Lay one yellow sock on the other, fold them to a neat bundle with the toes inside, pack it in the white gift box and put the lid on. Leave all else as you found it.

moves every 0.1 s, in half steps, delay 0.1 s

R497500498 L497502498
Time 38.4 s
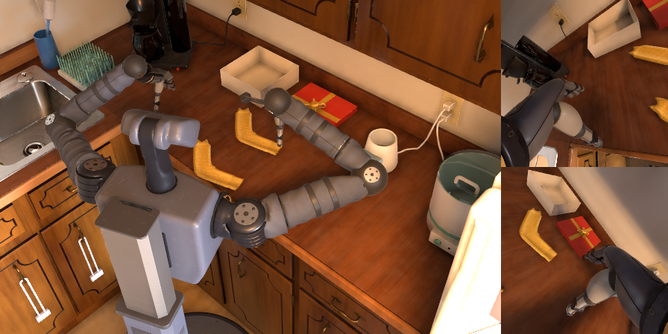C545 R515793584501600501536499593096t515488623i521606624m504606625r487607622l472604602e559774515 L413806646498600501465500406096t515512623i521394624m504394625r487393622l472396602e332799601

R494500498500500500500 L496502499 B497500495
B490500485
B485500478
B488500482
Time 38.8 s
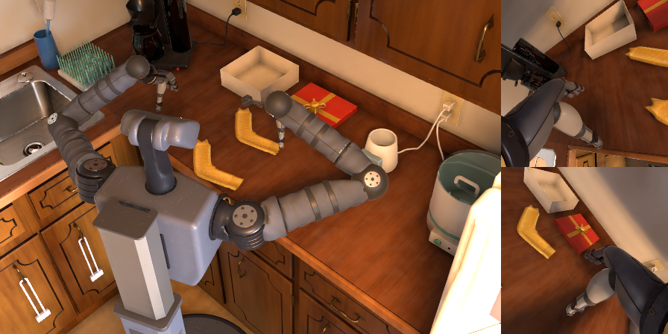C545 R516793580501600501539499592096t515488623i521606624m504606625r487607622l472604602e559774510 L417806644498600501462500407096t515512623i521394624m504394625r487393622l472396602e334799601

hold
L495508507
hold
hold
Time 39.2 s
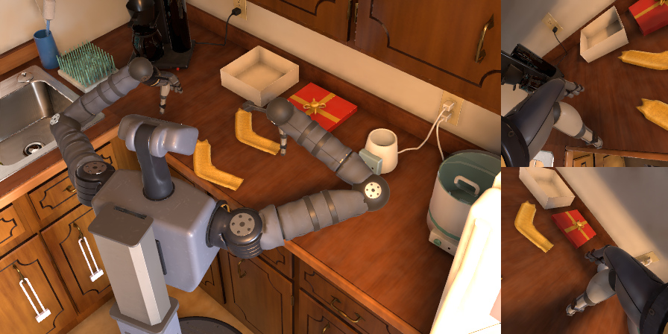C545 R517793575501600501541498591096t515488623i521606624m504606625r487607622l472604602e558774502 L419806642498600501460500408096t515512623i521394624m504394625r487393622l472396602e336799601

hold
hold
hold
hold
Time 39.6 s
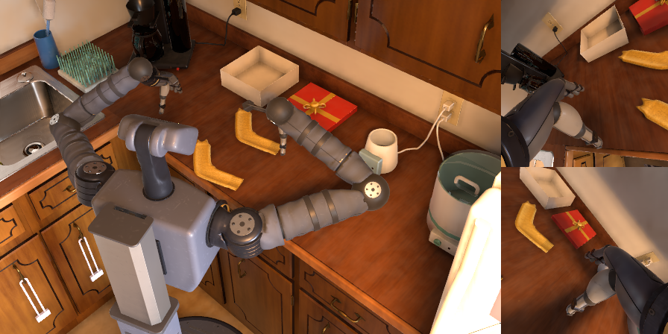C545 R517793575501600501541498591096t515488623i521606624m504606625r487607622l472604602e558774503 L419805641498600501460500408096t515512623i521394624m504394625r487393622l472396602e336799601

hold
hold
R492506504t500508501i500492501m500492500r500492500l500494503 L511502495500506500500t500492501i500508501m500508500r500508500l500506503
R489512516500502500500t500512501i500488501m500488500r500488500l500491505 L527508497500514500500t500489501i500512501m500512500r500512500l500509505
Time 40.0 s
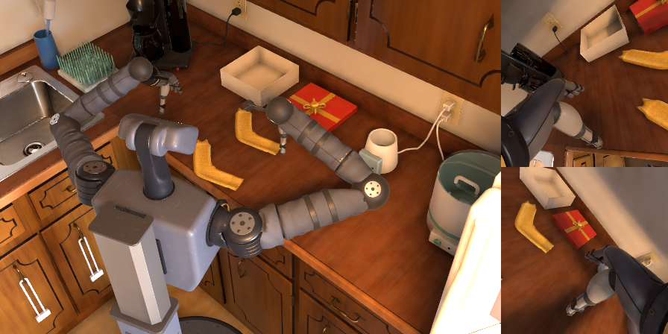C545 R517793575501600501541498591096t515488623i521605624m504606625r487606622l472604602e558774503 L419806641498600501460500409096t515512623i521395624m504394625r487394622l472396602e336799601

R484518530500504500500t500513501i500487500m500488500r500488500 L538514502499520497500t500488501i500513500m500512500r500512500
R481522538502504501500t500512500i500489500m500488500r500488500l501494503 L545520505498524496500t500488500i500511500m500512500r500512500l501506503
R479526541502504501500t500512500i500488500m500488500r500488500l501491503 L551520506498528496500t500488500i500512500m500512500r500512500l501509503
R478530543501504503500t500512500i500487500m500488500r500488500l500489502 L555522509499530497500t500488500i500513500m500512500r500512500l500511502
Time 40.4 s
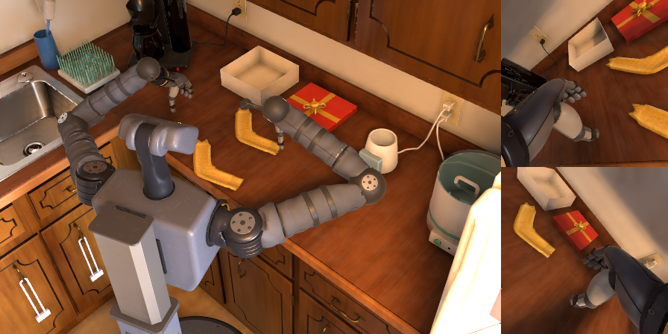C545 R515797582501600502543498590069t515505624i521588625m504589625r488589622l472594608e557775508 L429808642499600500445500416069t515496625i521412625m504411625r488410622l472406608e341800603

R479534544501504503500t500512500i500488500m500488500r500488500l500488501 L554524513498528496500t500488500i500512500m500512500r500512500l500513501
R479538544502504501500t500510500i500488500m500488500r500488500l500492499 L555528516498528496500t500490500i500512500m500512500r500512500
R482540544503506502500t500509500i500489500m500488500r500488500l500491499 L552528519498530496500t500491500i500511500m500512500r500512500l500509499
R480540542505508503500t500509500i500495500m500495500r500495500l500490500 L551528521497530493500t500491500i500505500m500505500r500505500l500510500
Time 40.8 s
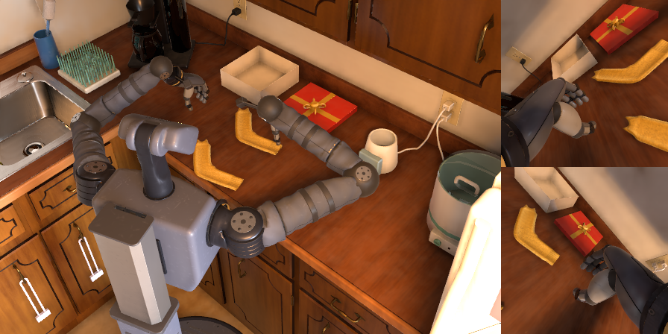C545 R511805592499600502546498589039t515519625i521572625m504574625r488574622l473579609e554777517 L442813645501600499428500431039t515482625i521428625m504427625r488426622l473422609e350803606

R482540541505510503500t500503500i500497500m500495500r500496500l500495500 L550528523497528493500t500497500i500503500m500505500r500504500l500504500
R484542540503510502500t500504500l500496500 L550528523498528496500t500496500l500504500
R485544539503508502500t500506498i500495499m500497499 L549528524498528496500t500497499i500503499m500502499r500502500
R485546539505508503500t500502500i500499500m500499500 L549530524496528495500t501487497i500507498m500503499
